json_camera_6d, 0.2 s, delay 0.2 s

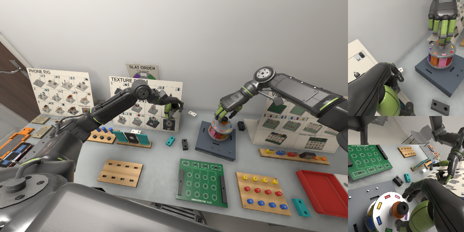R 248 10 563, -2 63 77, -96 21 -20, 47, tips 15 15 124, 24 78 125, 6 78 125, -10 40 66, -21 39 60. L 14 1 588, 31 81 49, -66 56 -50, 30, tips 16 -16 108, 16 -78 108, 6 -43 74, -10 -40 66, -21 -39 60. Base. Camera 609, 0 -66 -75
{"right": {"position": [0.248, 0.010, 0.563], "rotation": [0.287, 0.746, -0.601, -0.958, 0.207, -0.200], "gripper": 0.047, "thumb": [0.015, 0.015, 0.124], "index": [0.024, 0.078, 0.125], "middle": [0.006, 0.078, 0.125], "ring": [-0.010, 0.040, 0.066], "little": [-0.021, 0.039, 0.060]}, "left": {"position": [0.014, 0.001, 0.588], "rotation": [0.680, 0.170, -0.714, -0.663, 0.558, -0.498], "gripper": 0.030, "thumb": [0.016, -0.016, 0.108], "index": [0.016, -0.078, 0.108], "middle": [0.006, -0.043, 0.074], "ring": [-0.010, -0.040, 0.066], "little": [-0.021, -0.039, 0.060]}, "base": [0.000, 0.000, 0.000]}

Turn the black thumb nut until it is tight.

{"right": {"position": [0.248, 0.010, 0.562], "rotation": [0.387, 0.718, -0.579, -0.922, 0.282, -0.266], "gripper": 0.048, "thumb": [0.015, 0.015, 0.124], "index": [0.024, 0.078, 0.125], "middle": [0.006, 0.078, 0.125], "ring": [-0.010, 0.041, 0.065], "little": [-0.021, 0.039, 0.060]}, "left": {"position": [0.014, 0.000, 0.588], "rotation": [0.679, 0.170, -0.714, -0.663, 0.559, -0.498], "gripper": 0.031, "thumb": [0.016, -0.016, 0.107], "index": [0.016, -0.078, 0.108], "middle": [0.006, -0.043, 0.074], "ring": [-0.010, -0.040, 0.065], "little": [-0.021, -0.039, 0.060]}, "base": [0.000, 0.000, 0.000]}
